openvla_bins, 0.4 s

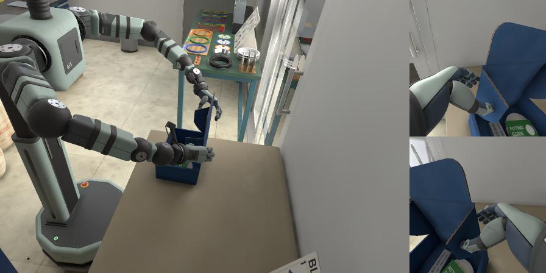R -18 41 954, 5 -10 99, 98 20 -3, 61, tips 12 2 104, 17 75 105, 3 75 105, -10 76 102. L 13 -86 1117, -20 93 -31, -98 -20 4, 60, tips 12 -3 104, 18 -75 106, 3 -76 105, -10 -76 102. Base. Camera 1628, 9 -78 -62

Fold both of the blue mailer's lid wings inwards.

128 121 137 127 135 122 153 127 137 128 128 122 128 128 125 127 128 122 128 126 136 120 126 133 123 138 126 120 128 128 135 128 128 136 128 128 136 128 128 128 128
